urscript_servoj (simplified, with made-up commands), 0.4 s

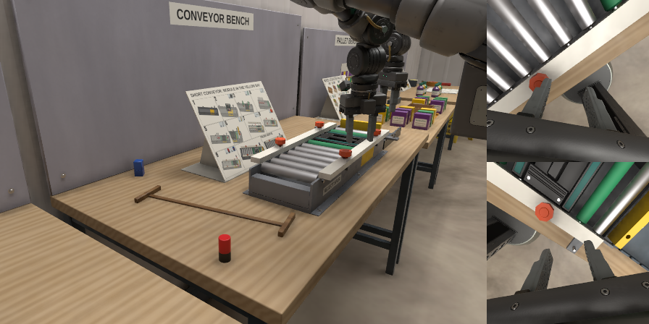R joints 122 42 -121 131 -69 12 -60, 415 -288 1017, 0 0 -100, 81 -58 0, 48. L joints 110 5 -109 126 -61 5 -14, 369 31 976, -1 -8 -100, -68 -73 6, 48. Torso joints 749. Base. Camera 6 923 1214, 63 -70 -33, -74 -67 1
right: servoj([2.1299, 0.7391, -2.1191, 2.2899, -1.1976, 0.2059, -1.0405])
right: rq_move(145)
left: servoj([1.9181, 0.0824, -1.8957, 2.1921, -1.0597, 0.0843, -0.2375])
left: rq_move(143)
set_torso([0.749])
set_base([0.000, 0.000, 0.0000])

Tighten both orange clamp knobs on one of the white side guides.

right: servoj([2.0503, 0.6209, -2.1021, 2.2778, -1.1496, 0.1417, -1.6670])
left: servoj([1.9189, 0.1056, -1.8958, 2.1946, -1.0898, 0.0951, 0.5567])
set_base([0.000, 0.000, 0.0007])
